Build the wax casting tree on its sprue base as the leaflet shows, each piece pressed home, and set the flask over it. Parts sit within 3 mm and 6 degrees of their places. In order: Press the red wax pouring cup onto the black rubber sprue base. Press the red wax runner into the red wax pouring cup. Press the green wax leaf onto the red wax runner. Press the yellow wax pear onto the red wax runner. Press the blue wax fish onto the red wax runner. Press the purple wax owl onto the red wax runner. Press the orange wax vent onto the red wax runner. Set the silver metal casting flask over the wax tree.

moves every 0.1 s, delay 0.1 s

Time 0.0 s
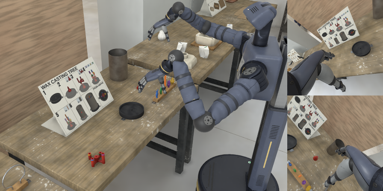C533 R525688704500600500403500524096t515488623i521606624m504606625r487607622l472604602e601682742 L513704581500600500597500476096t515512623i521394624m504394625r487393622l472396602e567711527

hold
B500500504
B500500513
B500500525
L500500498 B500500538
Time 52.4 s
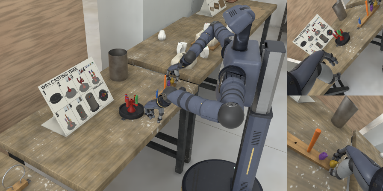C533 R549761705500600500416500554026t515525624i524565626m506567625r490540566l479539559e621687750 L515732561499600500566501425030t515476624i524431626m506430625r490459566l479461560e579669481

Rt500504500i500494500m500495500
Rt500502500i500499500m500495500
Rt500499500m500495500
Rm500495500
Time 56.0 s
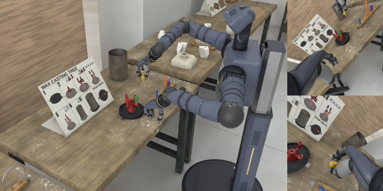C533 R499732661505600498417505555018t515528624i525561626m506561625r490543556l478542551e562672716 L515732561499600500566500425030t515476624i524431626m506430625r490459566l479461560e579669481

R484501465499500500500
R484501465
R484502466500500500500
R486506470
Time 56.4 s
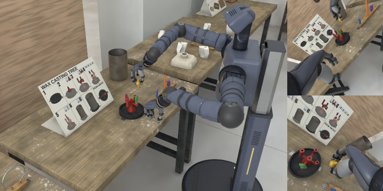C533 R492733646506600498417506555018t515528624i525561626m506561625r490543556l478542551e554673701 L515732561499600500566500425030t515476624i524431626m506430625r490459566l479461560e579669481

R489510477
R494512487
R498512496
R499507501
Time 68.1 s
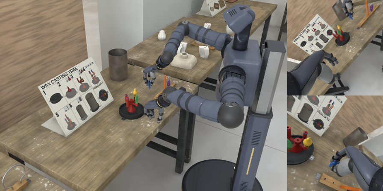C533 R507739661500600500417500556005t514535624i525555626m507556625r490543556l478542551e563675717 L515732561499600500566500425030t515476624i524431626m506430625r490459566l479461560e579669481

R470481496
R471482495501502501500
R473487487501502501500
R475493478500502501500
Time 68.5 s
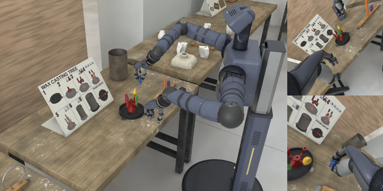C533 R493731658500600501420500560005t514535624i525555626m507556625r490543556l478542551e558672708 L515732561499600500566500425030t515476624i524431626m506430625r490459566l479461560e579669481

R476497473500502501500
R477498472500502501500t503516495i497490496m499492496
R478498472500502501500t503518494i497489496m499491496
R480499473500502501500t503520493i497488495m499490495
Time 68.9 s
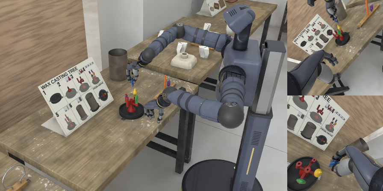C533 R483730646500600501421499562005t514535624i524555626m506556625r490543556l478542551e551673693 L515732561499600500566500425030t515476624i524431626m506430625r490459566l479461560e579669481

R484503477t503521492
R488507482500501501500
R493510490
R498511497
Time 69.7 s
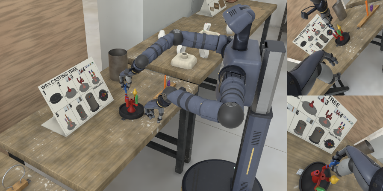C533 R476734637499600501423499564005t514535624i525554626m506556625r490543556l478542551e548676682 L515732561499600500566500425030t515476624i524431626m506430625r490459566l479461560e579669481

R500500500
hold
hold
R500501500501501501500
R501501500501502502500
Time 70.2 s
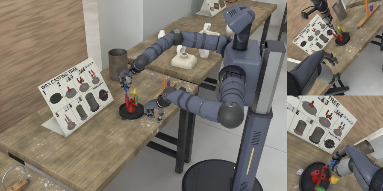C533 R476734637498600501423498564005t514535624i525554626m506556625r490543556l478542551e548676682 L515732561499600500566501425030t515476624i524431626m506430625r490459566l479461560e579669481

R501502499501502502500
R501502500501502502500
hold
R500500500
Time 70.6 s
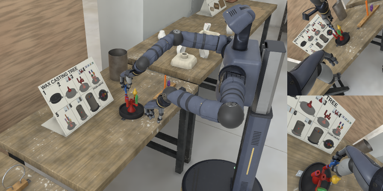C533 R476735637496600503425495566005t514535624i525554626m506556625r490543556l478542551e548676681 L515732561499600500566501425030t515476624i524431626m506430625r490459566l479461560e579669481

hold
hold
R500500499500500501500
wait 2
R501501500
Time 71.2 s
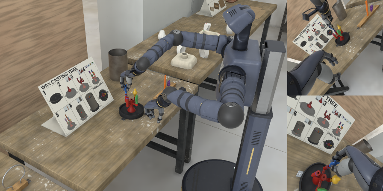C533 R476735636495600503425494566005t514535624i525554626m506556625r490543556l478542551e548676681 L515732561499600500566501425030t515476624i524431626m506430625r490459566l479461560e579669481

R501502500
R500503500
R500503500
R500503499
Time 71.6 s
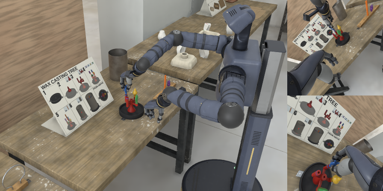C533 R476736636495600503425494566005t514535624i525554626m506556625r490543556l478542551e548677681 L515732561499600500566501425030t515476624i524431626m506430625r490459566l479461560e579669481

R500503500
R500503500
R500503500
R500503500e500507501
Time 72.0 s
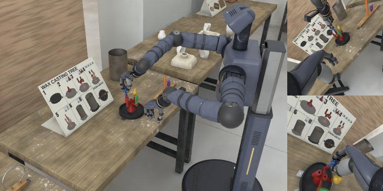C533 R476737636495600503425494566005t514535624i525554626m506556625r490543556l478542551e548678681 L515732561499600500566501425030t515476624i524431626m506430625r490459566l479461560e579669481

R500503500
R500503501t504521492i496488495e500508502
R500503500
R500503500
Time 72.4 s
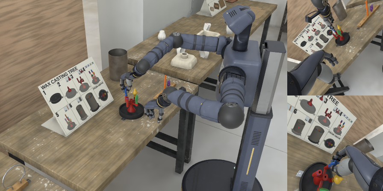C533 R476738636495600502425494566005t514536624i523555626m506556625r490543556l478542551e548681682 L515732561499600500566501425030t515476624i524431626m506430625r490459566l479461560e579670481

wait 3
R501502500
R501501500
R500499500
hold
R501499500
hold
R500499500
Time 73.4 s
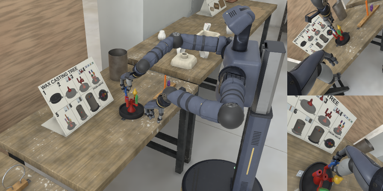C533 R476738636495600503425494566005t514535624i523555626m506556625r490543556l478542551e548680682 L515732561500600500566500425030t515476624i524431626m506430625r490459566l479461560e580670481

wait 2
Rt502511497i499494498m500495498
R501500501t500499500i500499500m500499500
Rt500498500i500501500m500501500
R500501500t500497500i499503500m500503500
R500501500t500497500i500504500m500504500
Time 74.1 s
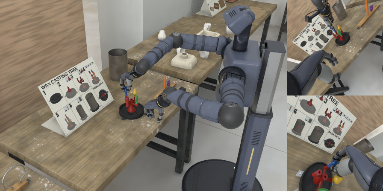C533 R476738636495600503425494566009t514533624i523557626m506558625r490543556l478542551e548680682 L515732561499600500566501425030t515476624i524431626m506430625r490459566l479461560e580670481

Rt501493500i500511500m500508500r500499502l500499501
Rt501492500i500512499m500510500r500497503l501498505
Ri500509499r500499505l500499504
Rr500499503l501498504
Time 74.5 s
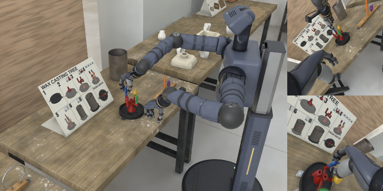C533 R476738636495600503425494566026t514526624i523567626m506567625r490541558l478540553e548681682 L515732561499600500566501425030t515476624i524431626m506430625r490459566l479461560e580670481

Ri501501500r500501505l500499504
R500495501r500499505l501499504
R500488501r500499505
R500480501r500500502
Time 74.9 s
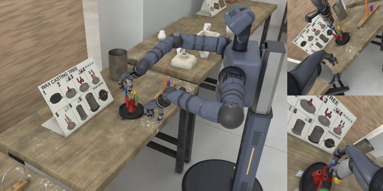C533 R476737637495600503425494566030t514524624i524570625m506569625r490541564l479539558e548679682 L515732561500600500566500425030t515476624i524431626m506430625r490459566l479461560e579670481

R500475501500499500500r500500501l500500501
R506476507t501500500
R513481516m500501500
R518490525
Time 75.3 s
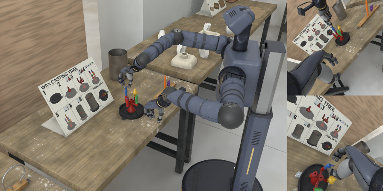C533 R478727639495600503425494565030t515524624i524570625m506569625r490540566l479539560e549673687 L515732561500600500566501425030t515476624i524431626m506430625r490459566l479461560e579670481

R520497529500499499500t500499500i500501500
R522501531500498499500e513501538
R523501530500498499500m500501500
R523502530499498499500
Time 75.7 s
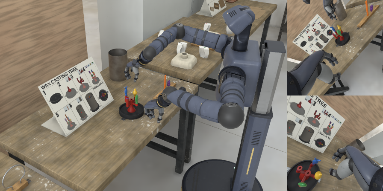C533 R487725652495600502423495564032t515523624i524570625m506570625r490540566l479539560e555673703 L515732561499600500566501425030t515476624i524431626m506430625r490459566l479461560e579669481

R522501530499498499500t500499500i500501500
R522502530500498498500
R522503531500498498500m500501500
R523505531500498499500
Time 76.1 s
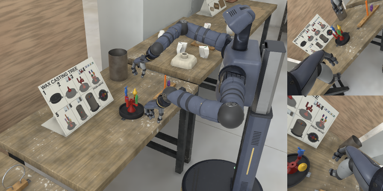C533 R497726665496600501421496561033t515522624i524571625m506571625r490540566l479539560e564673718 L515732561500600500566501425030t515476624i524431626m506430625r490459566l479461560e579669481

R524506530500498499500t500499500i500501500
R524505529500498499500
R524504529500498499500t500499500m500501500
R523504530500498499500
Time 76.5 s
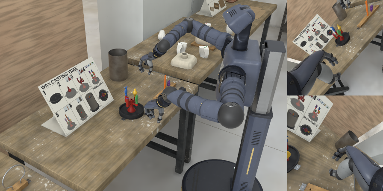C533 R507729678497600501419497559035t515522624i524572625m506572625r490540566l479539560e577674731 L515732561500600500566501425030t515476624i524431626m506430625r490459566l479461560e579669481

R523505530499498499500t500499500i500501500
R523505530499498499500
R523505530500498498500t500499500m500501500
R524506529500498498500
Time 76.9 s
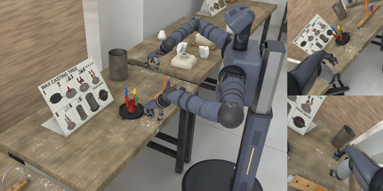C533 R518731692498600500417498556037t515521624i524573625m506573626r490540566l479539560e592676742 L515732561500600500566501425030t515476624i524431626m506430625r490459566l479461560e579669481

R525506528500498499500
R527510516
R529515501500499500500
R529518490
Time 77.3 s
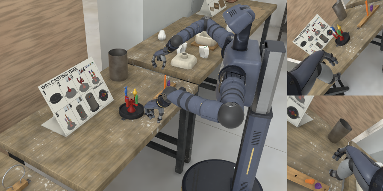C533 R529735700499600500416499554037t515521624i524573625m506573626r490540566l479539560e606680747 L515732561499600500566501425030t515476624i524431626m506430625r490459566l479461560e579669481

R528519486
R523521487
R516523491
R509520496
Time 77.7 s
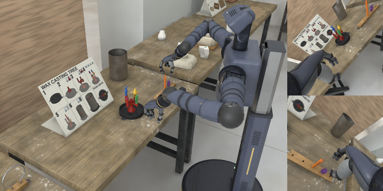C533 R540744695499600500416499554037t515521624i524573625m506573626r490540566l479539560e607684748 L515732561499600500566501425030t515476624i524431626m506430625r490459566l479461560e579669481

R503516499
R501509500
hold
R500500500
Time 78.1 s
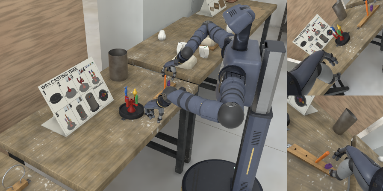C533 R542749695500600500416499554037t515521624i524573625m506573626r490540566l479539560e607686748 L515732561499600500566500425030t515476624i524431626m506430625r490459566l479461560e579669481

hold
hold
R499506500e498498500
R499512501500500499500
R500514501
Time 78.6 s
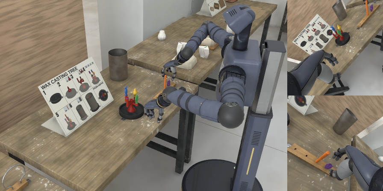C533 R542751695500600500416500554037t515521624i524573625m506573626r490540566l479539560e606686748 L515732561500600500566500425030t515476624i524431626m506430625r490459566l479461560e579669481

R501513500
R501512500
R501512500
R501512500
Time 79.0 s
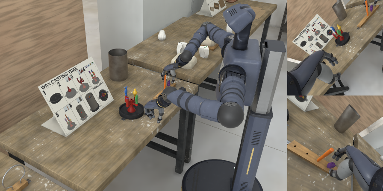C533 R542757695501600500416500554037t515521624i524573625m506573626r490540566l479539560e606688747 L515732561500600500566500425030t515476624i524431626m506430625r490459566l479461560e579669481

R500511500
hold
hold
R500500500
